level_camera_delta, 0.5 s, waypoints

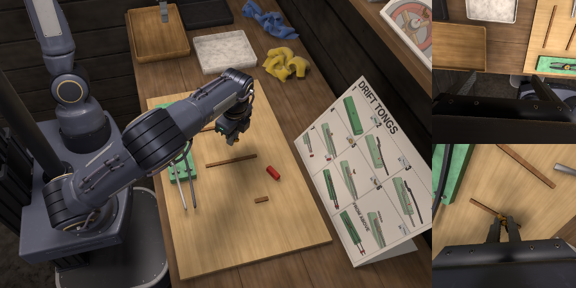R 55 829 615, 1 100 0, 62 0 78, 13. L -166 639 990, 0 100 0, 25 0 -97, 110. Base. Camera 927, 1 81 58, 100 -1 0

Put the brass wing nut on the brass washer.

R424499525499403500487 L500500500500500500500 B500500500
